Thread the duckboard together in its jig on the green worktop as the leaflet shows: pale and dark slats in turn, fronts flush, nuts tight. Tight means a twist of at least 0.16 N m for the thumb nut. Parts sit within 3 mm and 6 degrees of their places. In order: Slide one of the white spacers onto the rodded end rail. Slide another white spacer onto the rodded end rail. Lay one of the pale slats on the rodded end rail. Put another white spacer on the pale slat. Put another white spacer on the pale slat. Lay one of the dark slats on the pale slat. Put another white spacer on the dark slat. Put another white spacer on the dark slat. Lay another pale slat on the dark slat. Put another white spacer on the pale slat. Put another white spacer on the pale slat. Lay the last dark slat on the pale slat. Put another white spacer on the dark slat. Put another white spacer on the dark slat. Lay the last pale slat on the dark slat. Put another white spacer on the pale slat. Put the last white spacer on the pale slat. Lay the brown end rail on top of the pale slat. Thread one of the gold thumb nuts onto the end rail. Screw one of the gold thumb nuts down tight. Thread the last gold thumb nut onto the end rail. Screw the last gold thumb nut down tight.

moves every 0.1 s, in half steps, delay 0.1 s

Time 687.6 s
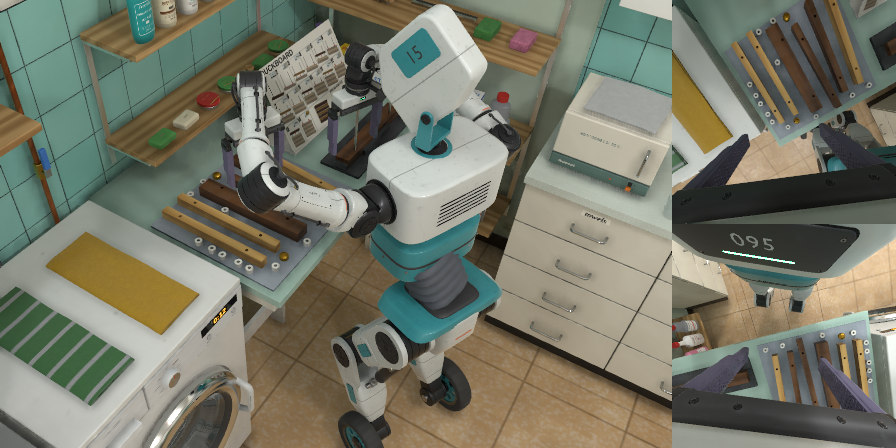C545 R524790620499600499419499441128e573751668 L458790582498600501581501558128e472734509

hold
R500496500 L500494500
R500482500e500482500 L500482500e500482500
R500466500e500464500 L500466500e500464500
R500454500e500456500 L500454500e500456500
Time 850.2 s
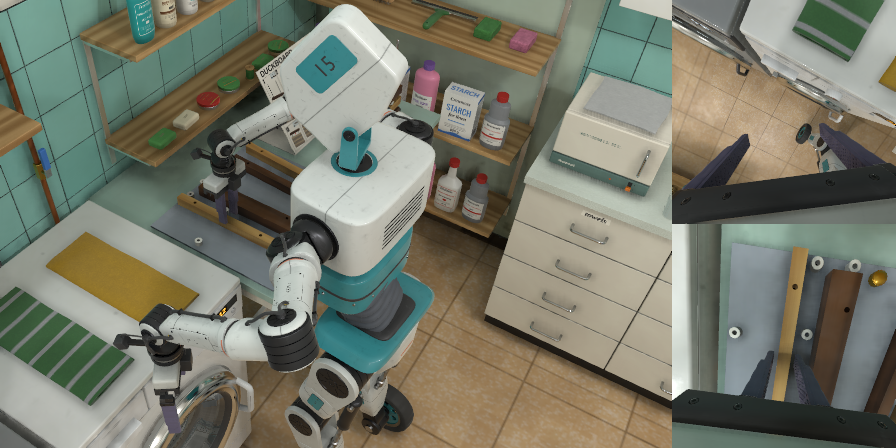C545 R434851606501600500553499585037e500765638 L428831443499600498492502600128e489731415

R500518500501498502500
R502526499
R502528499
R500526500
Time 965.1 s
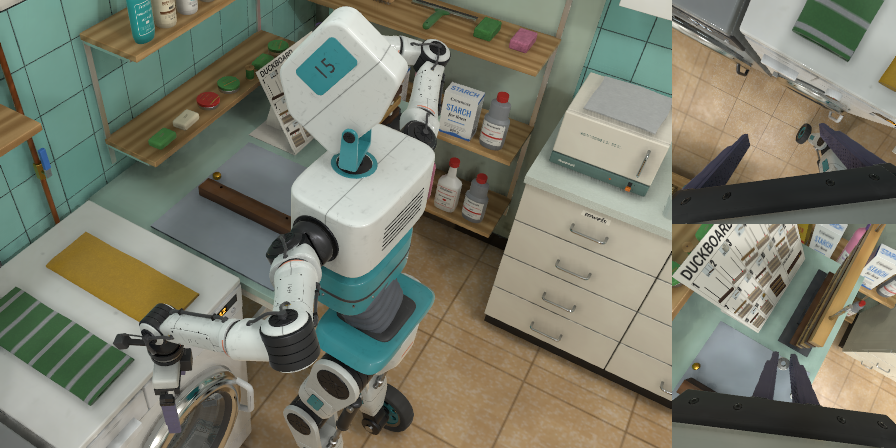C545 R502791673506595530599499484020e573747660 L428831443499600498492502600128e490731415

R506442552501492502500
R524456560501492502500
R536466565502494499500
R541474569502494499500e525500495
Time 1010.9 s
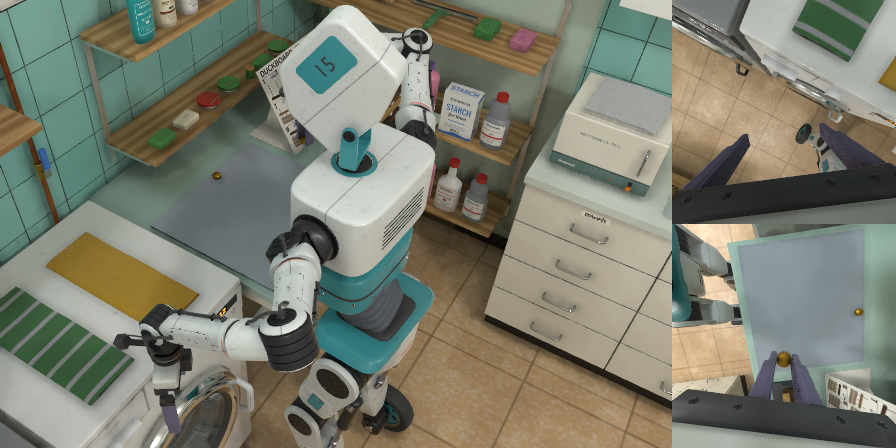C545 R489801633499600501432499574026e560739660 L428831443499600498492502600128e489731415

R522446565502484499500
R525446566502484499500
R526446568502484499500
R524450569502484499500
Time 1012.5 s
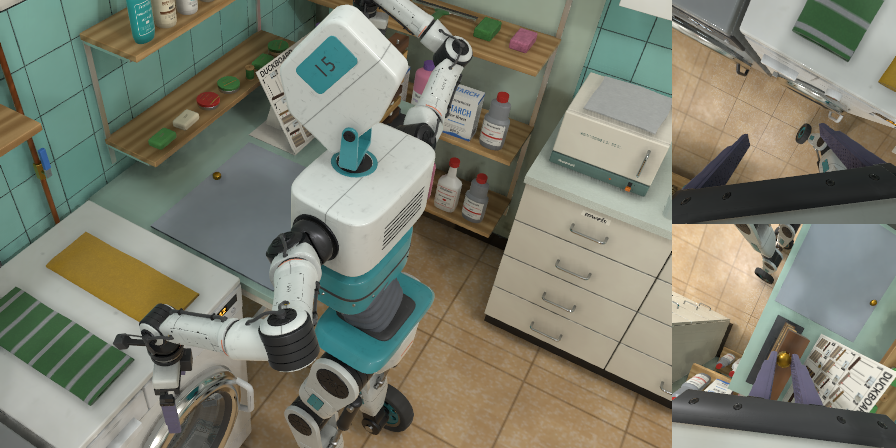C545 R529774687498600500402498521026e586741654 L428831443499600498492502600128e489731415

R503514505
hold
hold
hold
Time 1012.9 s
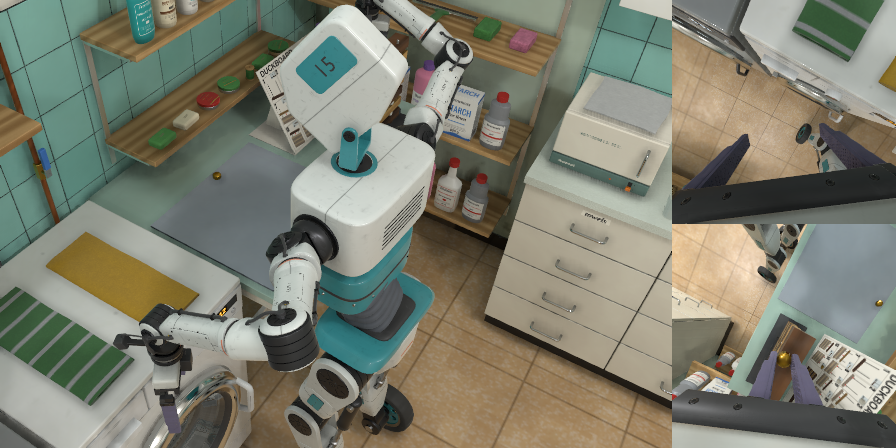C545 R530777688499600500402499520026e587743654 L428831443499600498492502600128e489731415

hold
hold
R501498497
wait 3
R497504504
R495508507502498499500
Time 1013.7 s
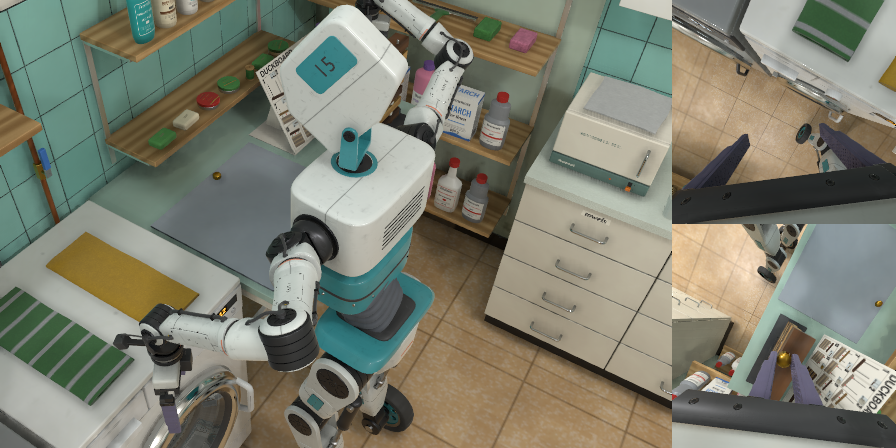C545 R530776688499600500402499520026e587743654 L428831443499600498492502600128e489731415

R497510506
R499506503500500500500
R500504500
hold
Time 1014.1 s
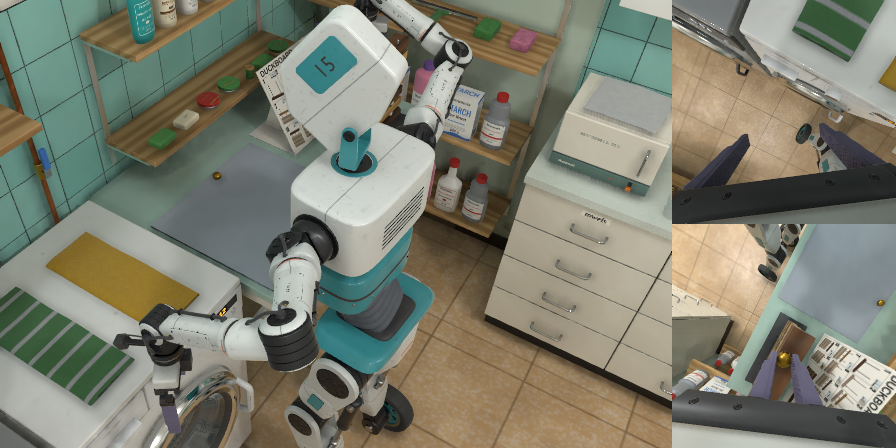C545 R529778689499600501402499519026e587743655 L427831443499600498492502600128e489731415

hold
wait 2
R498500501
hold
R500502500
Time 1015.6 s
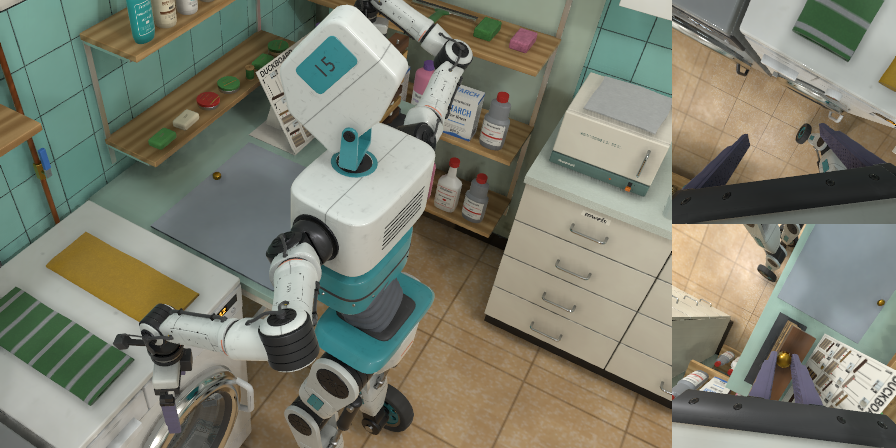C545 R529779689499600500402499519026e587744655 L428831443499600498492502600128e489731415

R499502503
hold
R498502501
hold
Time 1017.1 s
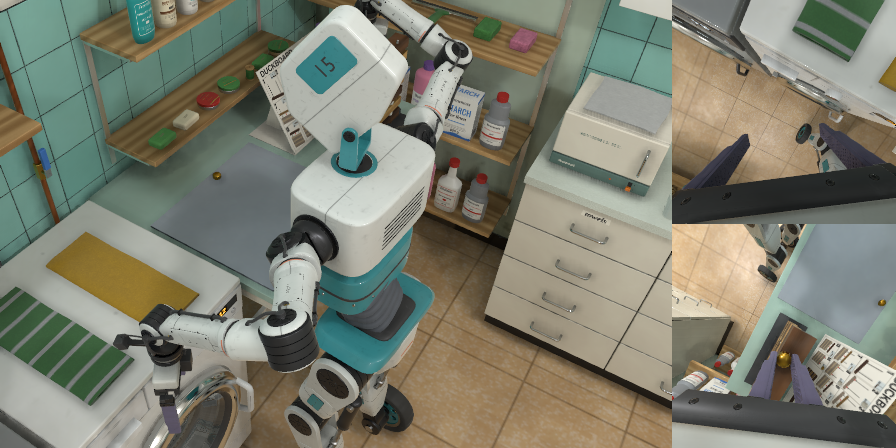C545 R529780689500600500402500519026e587744655 L428831443499600498492502600128e489731415

R499506503500518500500
R499504503500546500500
R499504503500564500500
R499504503500570500500
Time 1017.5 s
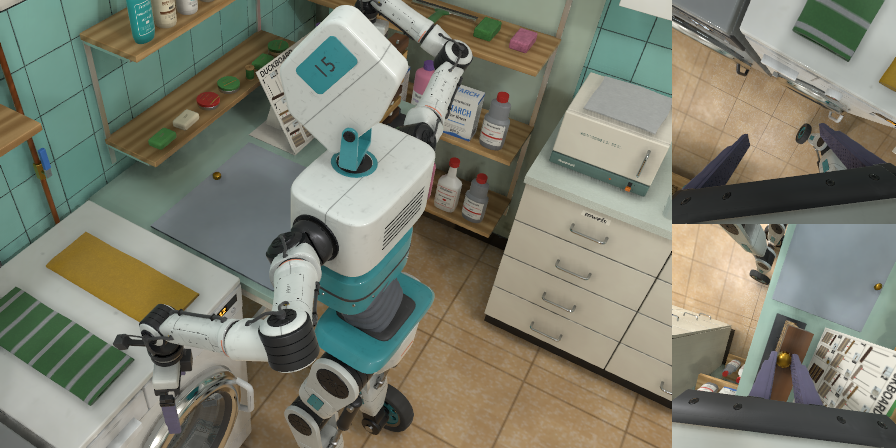C545 R529780689499600500406499534026e587744655 L428831443499600498492502600128e489731415

R501504502501570502500
R501504502501570502500
R499504503500570500500
R499504503500570500500
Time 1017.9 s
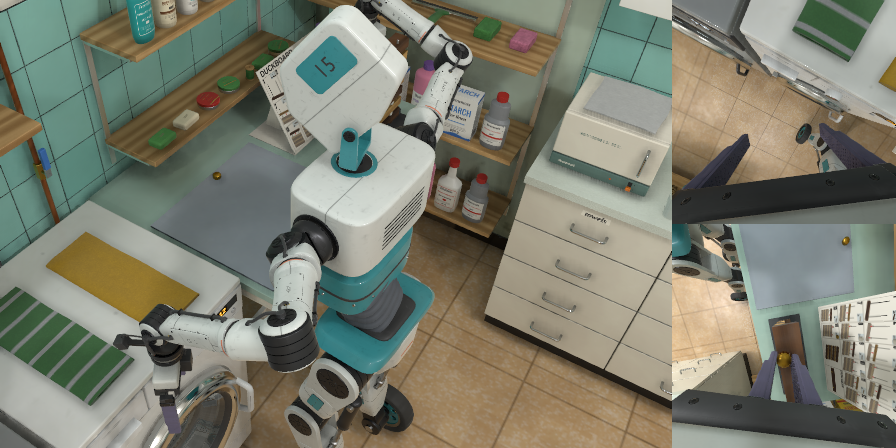C545 R528780689499600501436499577026e587745655 L428831443499600498492502600128e489731415

R499504503500570500500
R499504503500570500500
R499506503500570500500
R499504503500570500500
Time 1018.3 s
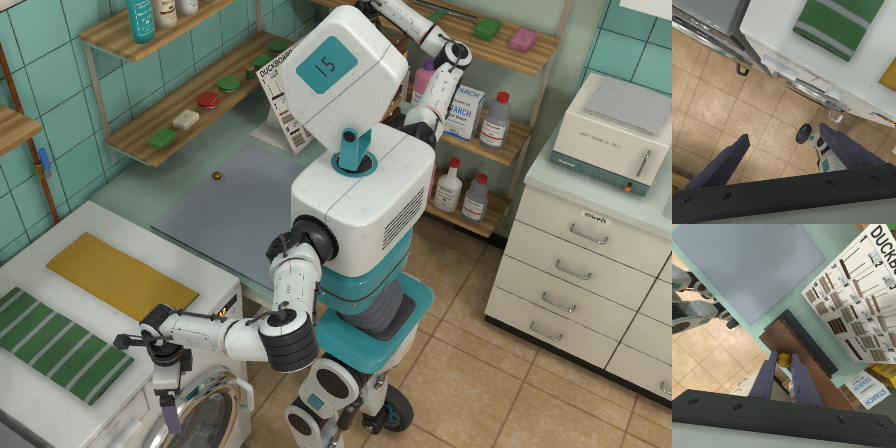C545 R527780689500600501489499599026e586745655 L428831443499600498492502600128e489731415

R499504503500570500500
R499504503500570500500
R499506503500570500500
R499504503500568500500
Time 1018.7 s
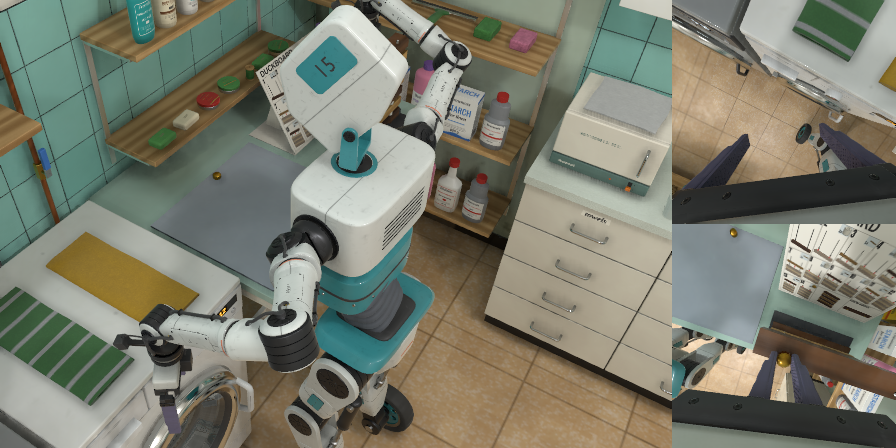C545 R526780690500600501541499591026e586745655 L428831443499600498492502600128e489731415

R499504503500550500500
R499504503500524500500
hold
hold
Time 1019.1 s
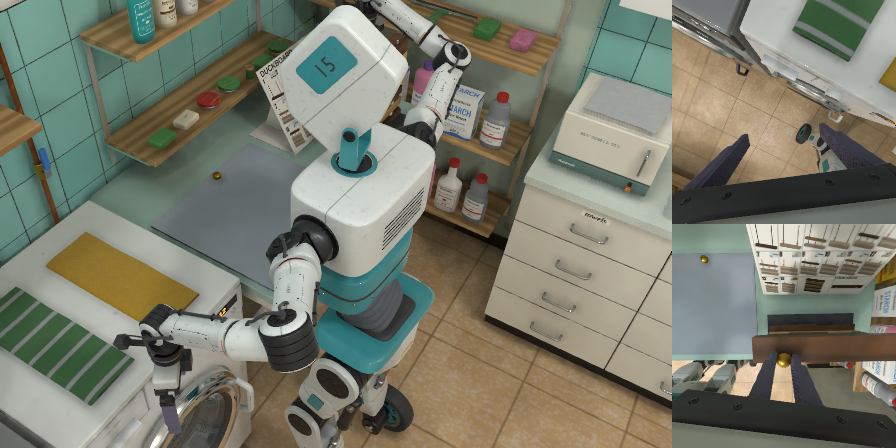C545 R526780690501600500565499576026e586746655 L428831443499600498492502600128e489731415

R501504502
R502504499
hold
hold
R500504500500500500505
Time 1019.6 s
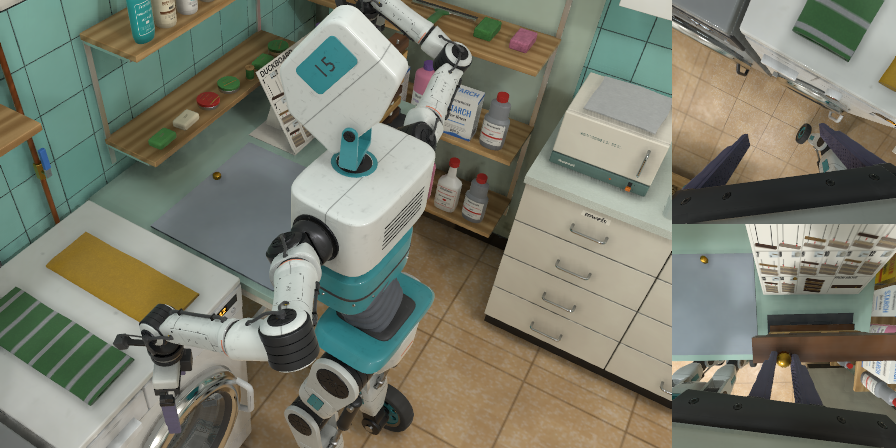C545 R526780690500600501565499576026e587746655 L428831443499600498492502600128e489731415

hold
hold
hold
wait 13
R500504500500508500500
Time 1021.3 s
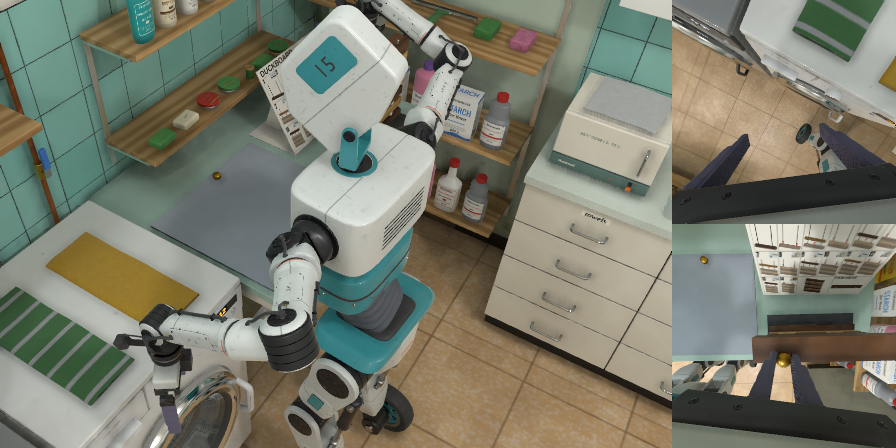C545 R526780690500600501566499576026e587746655 L428831443499600498492502600128e489731415

R500504500500520500500
R500504500500528500500
R500504500499530498500
R500504500499530498500
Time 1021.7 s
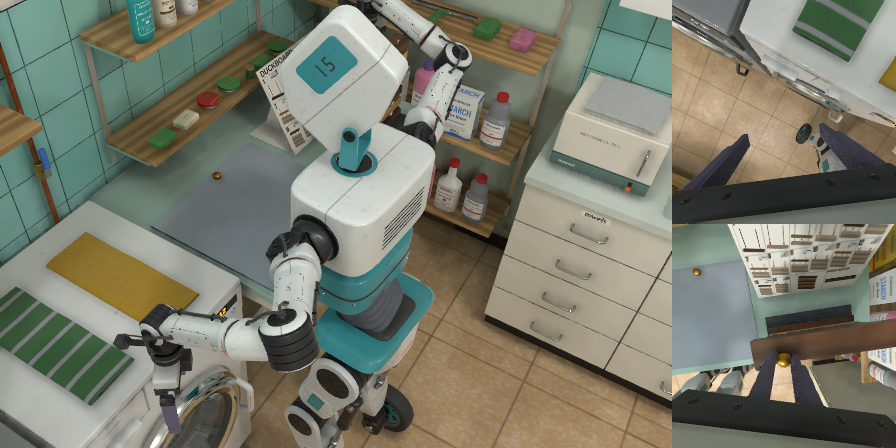C545 R526780691500600501575499567026e587746655 L428831443499600498492502600128e489731415

R500504500500530500500
R500504500500532500500
R500504500500532500500
R500504500500530500500
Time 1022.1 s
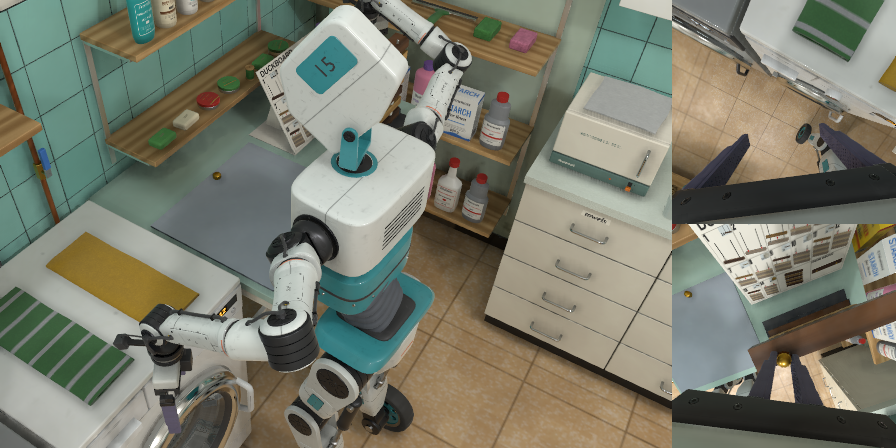C545 R527780691501600501588499548026e587746655 L428831443499600498492502600128e489731415

R500504500500530500500
R500504500500532500500
R500504500500532500500
R500504500499530498500
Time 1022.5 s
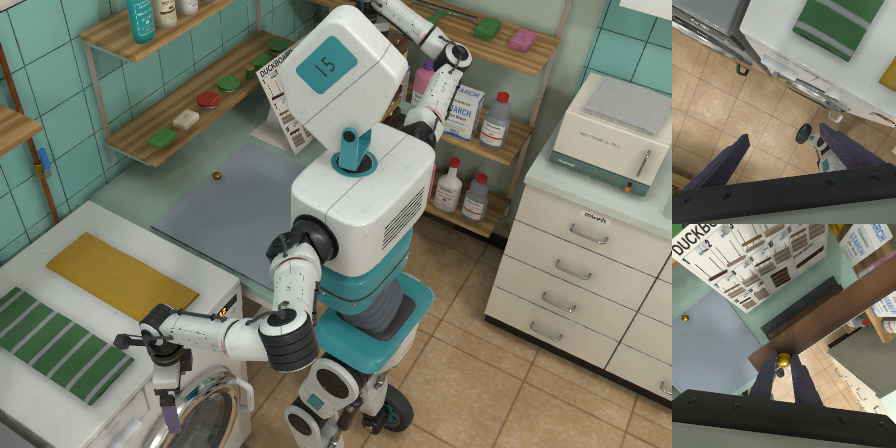C545 R527780691501600501596499526026e587746655 L428831443499600498492502600128e489731415

R500504500497530499500
R500504500498532501500
R500504500500532500500
R500504500500530500500
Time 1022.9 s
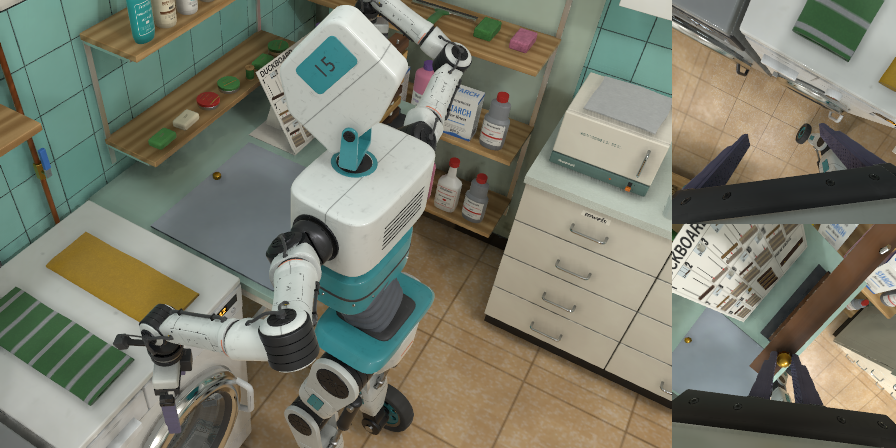C545 R527780692501600500600499500026e586746655 L428831443499600498492502600128e489731415

R500504500500530500500
R500504500500524500500
R500504500500512500500
hold
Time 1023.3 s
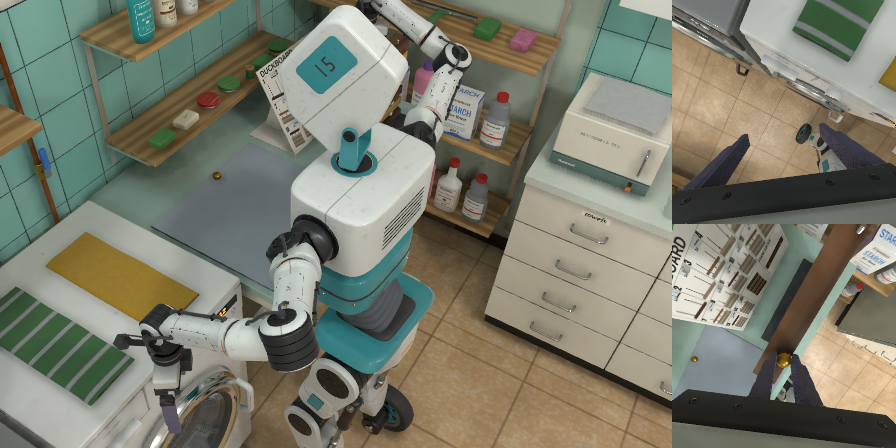C545 R527780692501600500598499482026e586747655 L428831443499600498492502600128e489731415

hold
R500504500500514500500
R500504500500538500500
R500504500498556501500
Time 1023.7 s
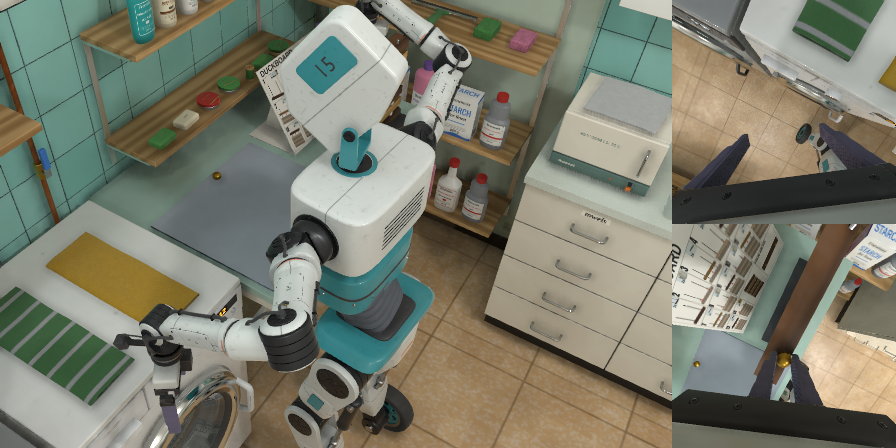C545 R527780692501600501596500473026e587747655 L428831443499600498492502600128e489731415

R500504500498562501500
R500504500499562498500
R500504500499562498500
R500504500500562500500
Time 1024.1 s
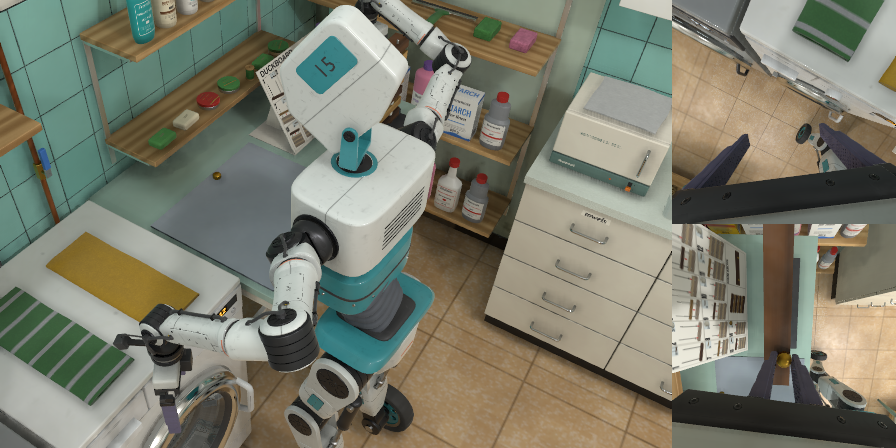C545 R528780692501600500575499433026e586747656 L428831443499600498492502600128e489731415

R500504500500562500500
R500504500500562500500
R500504500500562500500
R500504500498562501500
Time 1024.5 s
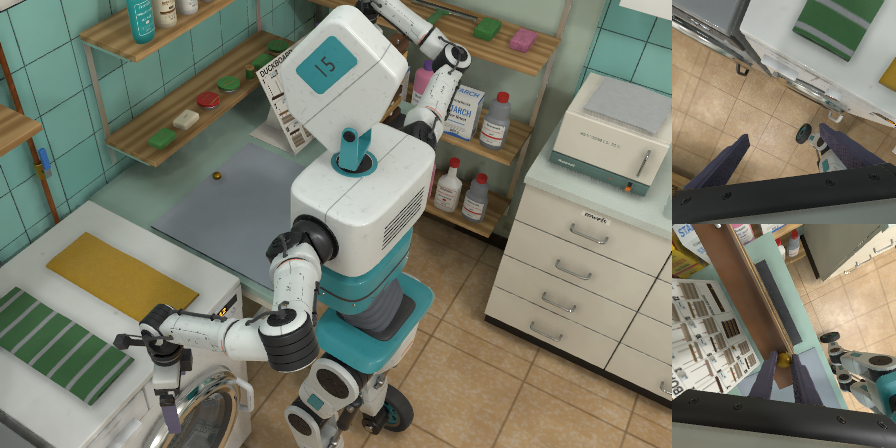C545 R529780692500600500537500407026e586747656 L428831443499600498492502600128e489731415

R500504500498562501500
R500504500500548500500
hold
R500504500499506498500
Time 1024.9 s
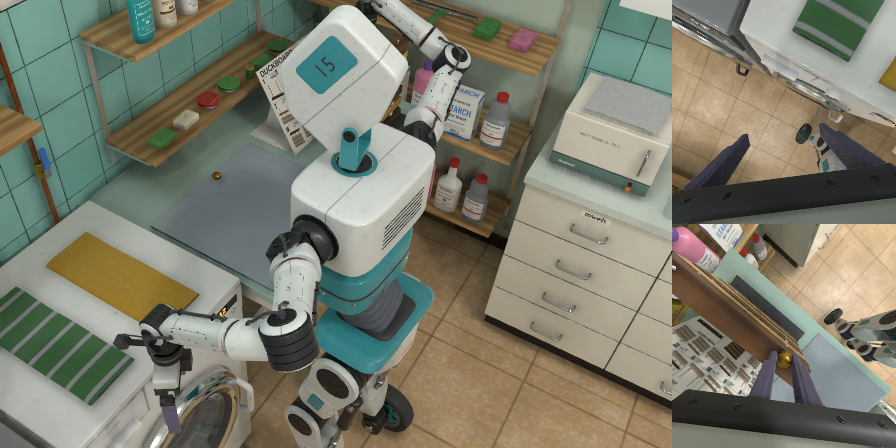C545 R530780692500600500499500400026e586748656 L428831443499600498492502600128e489731415

hold
hold
R500500500500500500515
hold
hold
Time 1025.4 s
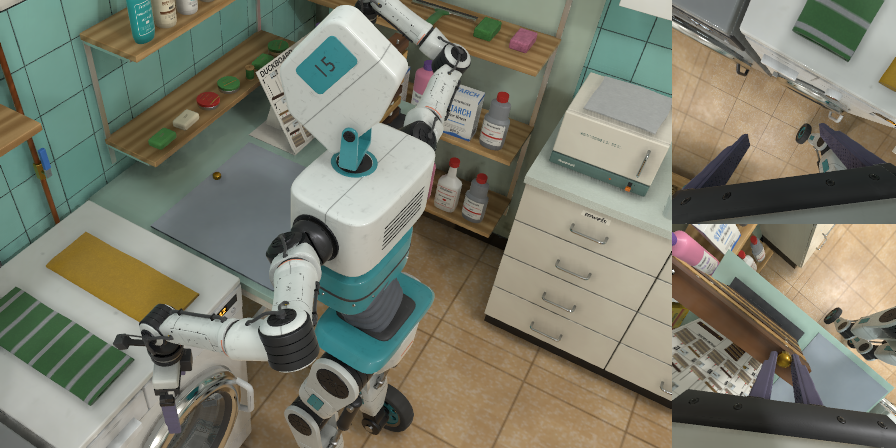C545 R530780692500600500498500400026e586748656 L428831443499600498492502600128e489731415

hold
hold
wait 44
R500500500500516500500
R500500500500532500500
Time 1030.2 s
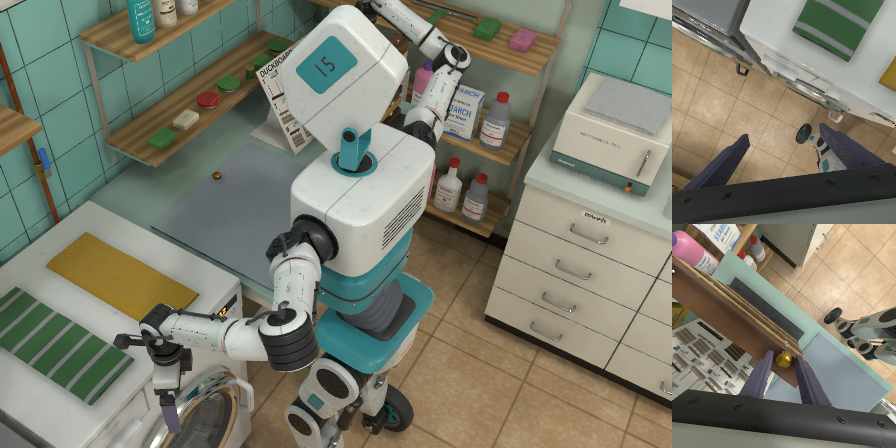C545 R530780692500600500498500400041e586748656 L428831443499600498492502600128e489731415

R500500500500536500500e503494498
R500500500500530500500
R500500500500524500500
R500500500500518500500e503492496
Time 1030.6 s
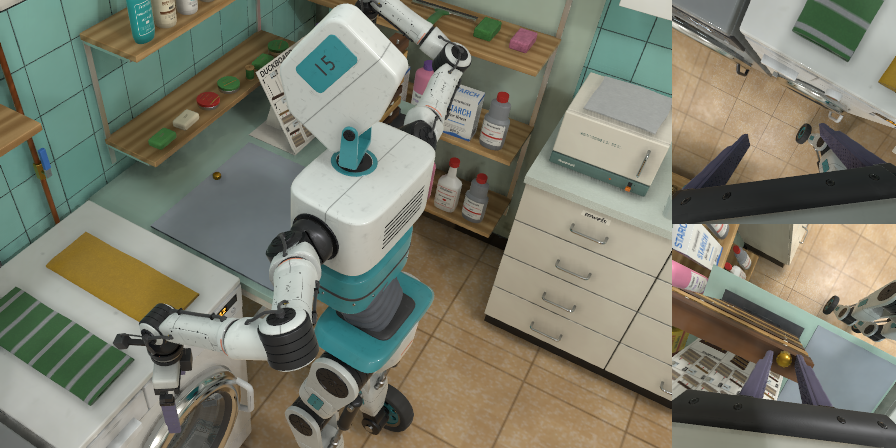C545 R530780691500600500475500403041e586747656 L427831443499600498492502600128e489730415

R500500500500510500500e507478492
R500498500500504500500
hold
hold
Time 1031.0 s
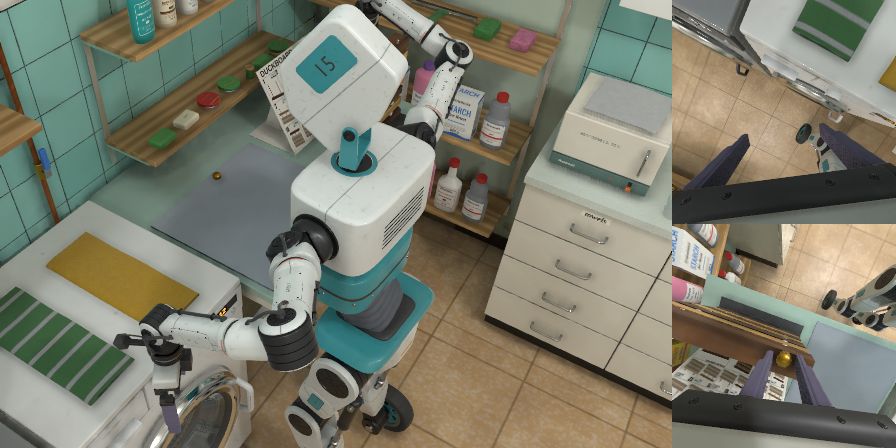C545 R530780691500600500466500406041e587744655 L428831443499600498492502600128e489730415

hold
hold
hold
R500500500500500500496
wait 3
R500500500500500500496
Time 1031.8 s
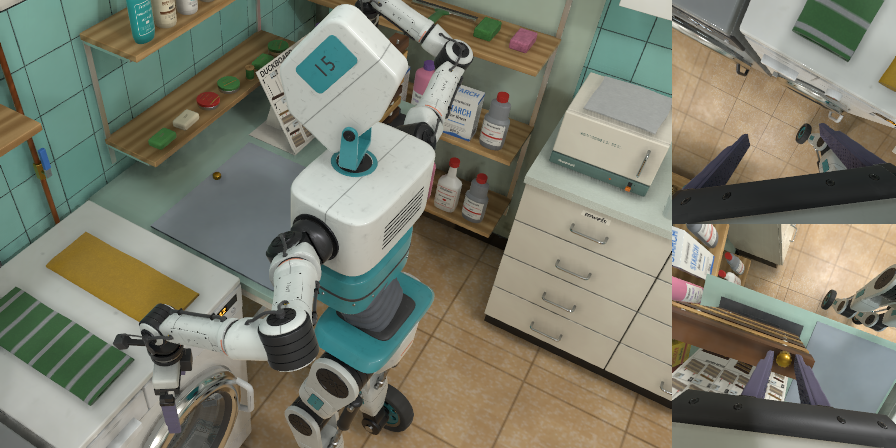C545 R530780691500600499466500406038e587744655 L428831443499600498492502600128e489730415

hold
R500500500500500500496
hold
R500500500500500500496
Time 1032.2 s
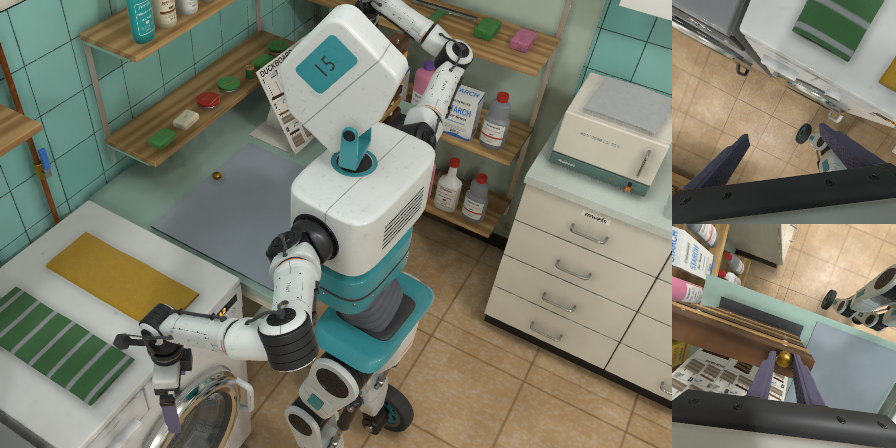C545 R530780691500600499466500406030e587744655 L428831443499600498492502600128e489730415

hold
R500500500500500500496
hold
R500500500500500500496
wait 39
R500500500500500500514
hold
hold
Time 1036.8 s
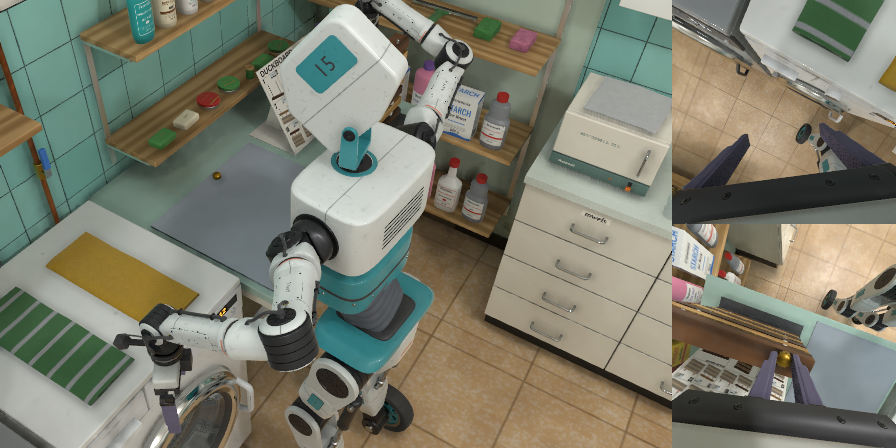C545 R530780691500600499466500406026e587744655 L428831443499600498492502600128e489730415

hold
hold
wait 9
R500500500500492500500
R500500500500478500500
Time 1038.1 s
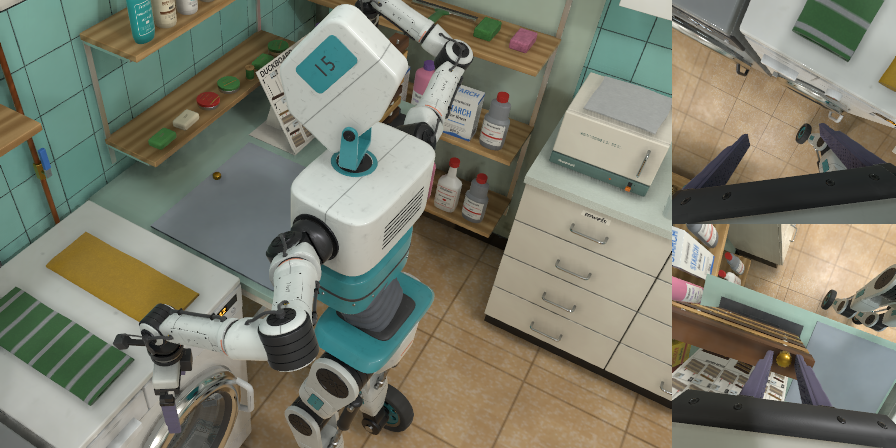C545 R530780691500600499466500406040e587744655 L428831443499600498492502600128e489730415

R500500500500466500500
R500500500500462500500
R500500500500462500500
R500500500500462500500
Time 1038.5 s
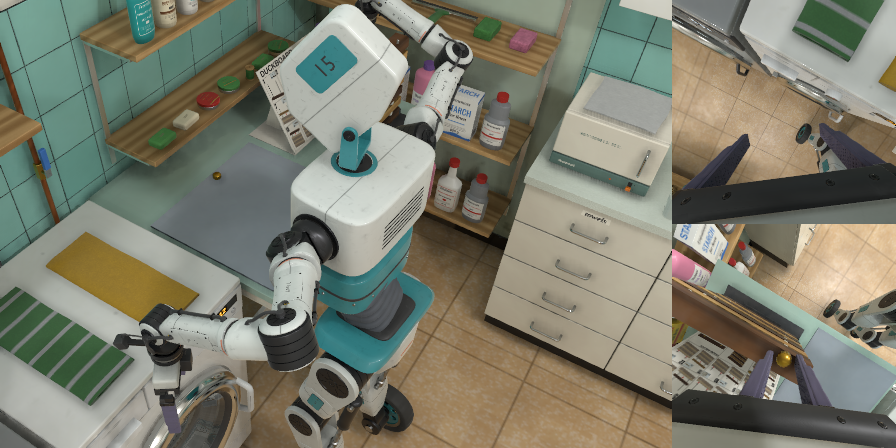C545 R530780692500600499488499401040e587744655 L428831443499600498492502600128e489730415

R503500501500470500500
R503500501500486500500
R500500500
hold
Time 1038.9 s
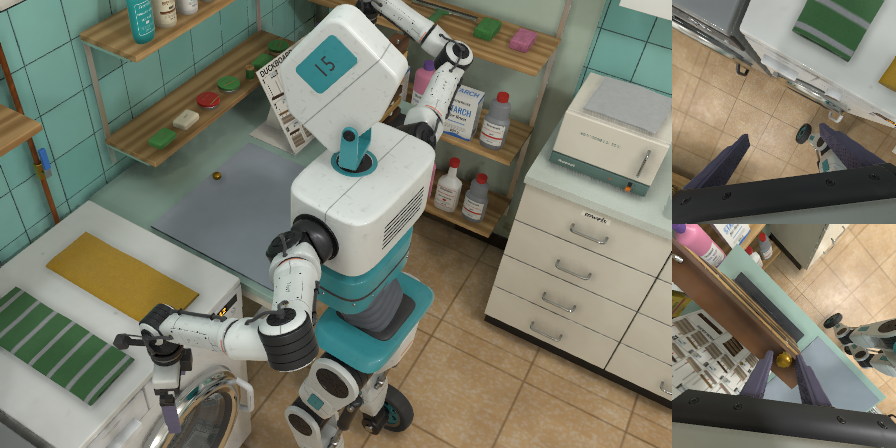C545 R530780692500600499509499400040e587745655 L428831443499600498492502600128e489730415

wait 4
R500500500500500500496
hold
hold
hold
R500500500500500500496
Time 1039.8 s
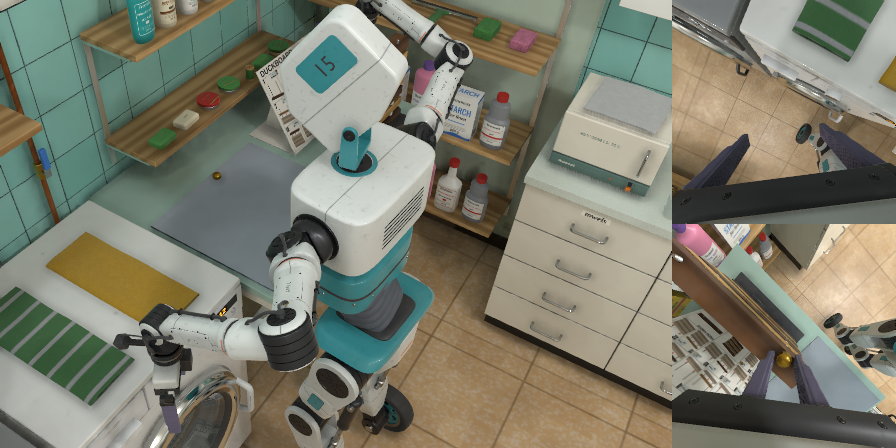C545 R530780692500600499509499400036e587745655 L428831443499600498492502600128e489730415

hold
R500500500500500500496
hold
R500500500500500500496
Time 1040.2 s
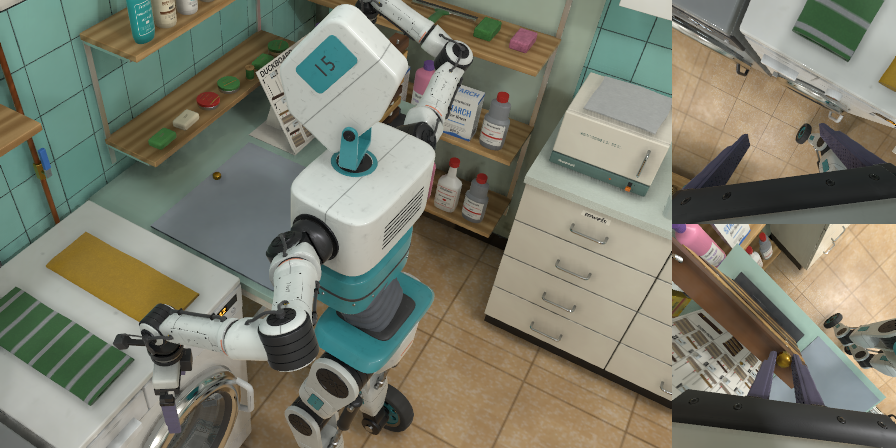C545 R530780692500600499509499400028e587745655 L428831443499600498492502600128e489730415

hold
R500500500500500500496
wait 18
R500500500500510500500
R500500500500530500500
